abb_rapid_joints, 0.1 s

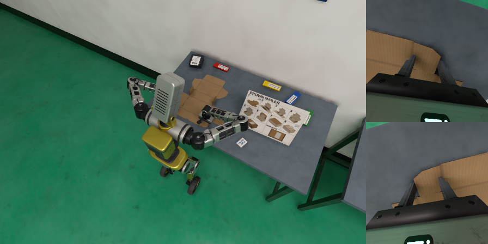R joints 88 38 -114 121 -104 67 -94, 334 -112 19, -1 5 -100, 0 100 5, 57. L joints 78 57 -102 124 -107 72 -110, 334 196 19, 0 -6 -100, -1 100 -6, 57. Torso joints 445. Base. Camera -351 -491 1459, 37 33 -87, 54 -84 -9
T_ROB_R: MoveAbsJ [88.0,37.7,-113.6,120.6,-104.0,66.6,-94.5], vmax, fine, tool0;
T_ROB_R: g_MoveTo 56.8;
T_ROB_L: MoveAbsJ [77.8,57.3,-102.4,124.2,-107.3,72.2,-109.7], vmax, fine, tool0;
T_ROB_L: g_MoveTo 57.1;
Set_torso [444.7];
Set_base [0.0,0.0,0.0];

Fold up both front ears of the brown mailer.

T_ROB_R: MoveAbsJ [88.1,38.9,-113.4,121.0,-103.9,65.9,-95.5], vmax, fine, tool0;
T_ROB_R: g_MoveTo 55.5;
T_ROB_L: MoveAbsJ [77.8,58.6,-102.2,124.6,-106.9,71.3,-111.1], vmax, fine, tool0;
T_ROB_L: g_MoveTo 55.8;
Set_base [-0.1,0.0,0.0];
